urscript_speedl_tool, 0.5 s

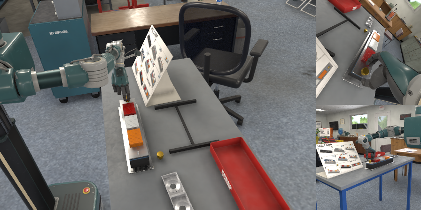R -192 729 1014, 1 100 0, 19 0 -98, 46, tips 14 16 124, 24 77 125, 6 77 125, -10 40 66, -22 39 59. Base. Camera 828, -3 62 79, 100 5 0

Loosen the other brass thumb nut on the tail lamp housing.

speedl(in_tool([0.000, 0.000, 0.011, 0.00, 0.00, 0.00]), a=5)
rq_move(153)
set_thumb([0.002, 0.012, 0.000])
set_index([0.000, -0.013, 0.000])
set_middle([0.000, -0.012, 0.000])
set_ring([0.000, 0.000, 0.000])
set_little([0.000, 0.000, 0.000])
set_base([0.000, 0.000, 0.000])
